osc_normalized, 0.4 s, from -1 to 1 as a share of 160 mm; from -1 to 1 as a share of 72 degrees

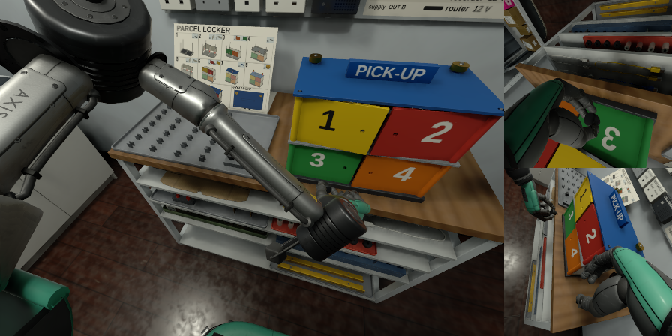R 452 -400 283, 0 0 -100, 50 87 1, 25, tips 15 27 125, 24 67 126, 6 67 125, -10 41 66, -21 39 60. L 447 -51 97, 93 22 -29, 6 70 71, 15, tips 15 -31 124, 24 -61 125, 6 -61 125, -10 -43 56, -22 -42 50. Base. Head 15 40. Camera 141 22 481, 64 20 -74, 26 -96 -4

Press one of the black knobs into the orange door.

[0.000, 0.000, 0.000, 0.000, 0.000, 0.000, 0.49, 0.000, 0.000, 0.000, 0.000, 0.000, 0.000, 0.000, 0.000, 0.000, 0.000, 0.000, 0.000, 0.000, 0.000, 0.000, 0.020, -0.309, -0.054, 0.119, -0.130, -0.127, 0.99, -0.001, -0.022, -0.009, -0.001, 0.007, -0.003, 0.000, 0.010, -0.006, 0.000, 0.000, 0.000, 0.000, 0.000, 0.000, 0.000, 0.000, 0.000, 0.000, 0.000]
